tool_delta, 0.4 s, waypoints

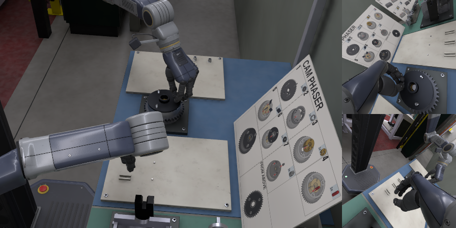R -65 688 561, 1 100 0, -28 0 96, 10, tips 15 35 125, 23 59 125, 6 60 125, -10 40 66, -21 39 60. L 51 729 846, 0 100 1, -65 -1 76, 1, tips 15 -38 124, 24 -54 125, 6 -54 125, -10 -40 60, -21 -40 54. Base. Camera 802, 3 69 73, 100 -4 0

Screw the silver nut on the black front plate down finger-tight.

R500500500500500500501t500501500i500500500m500500500r500500500l500500500 L500500502500501588499t501483493i498507497m500507497r500499497l500499497 B500500500
